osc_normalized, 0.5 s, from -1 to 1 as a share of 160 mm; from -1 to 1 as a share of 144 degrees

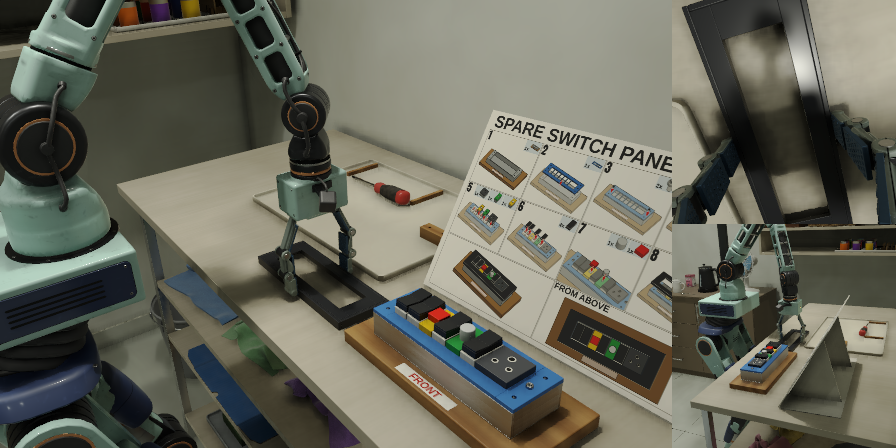R 383 -96 21, 0 1 -100, -100 1 0, 95. Base. Camera -73 -866 545, 49 76 -44, 82 -56 -6

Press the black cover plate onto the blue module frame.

[-0.002, -0.063, 0.460, -0.002, 0.001, 0.000, -0.26, 0.000, 0.000, 0.000]
